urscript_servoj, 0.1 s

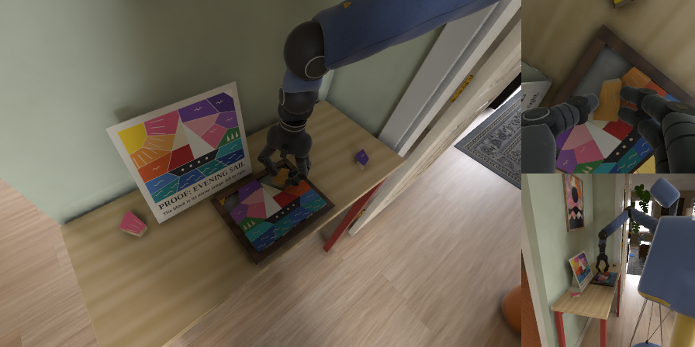R joints 114 29 -127 120 -60 7 -58, 642 -125 59, 0 -1 -100, -57 -82 1, 26, tips 0 -24 176, 15 24 178, -15 24 178. Torso joints 679. Base. Camera 249 84 629, 57 -21 -80, -26 -96 7
servoj([1.9956, 0.5007, -2.2090, 2.0997, -1.0387, 0.1160, -1.0206])
rq_move(212)
set_thumb([0.000, -0.024, 0.176])
set_index([0.015, 0.024, 0.178])
set_middle([-0.015, 0.024, 0.178])
set_torso([0.679])
set_base([0.000, 0.000, 0.0000])

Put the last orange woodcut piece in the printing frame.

servoj([1.9933, 0.5003, -2.2098, 2.0974, -1.0365, 0.1166, -1.0303])
rq_move(237)
set_thumb([0.000, -0.018, 0.174])
set_index([0.015, 0.020, 0.177])
set_middle([-0.015, 0.018, 0.176])
set_base([0.000, 0.000, 0.0003])
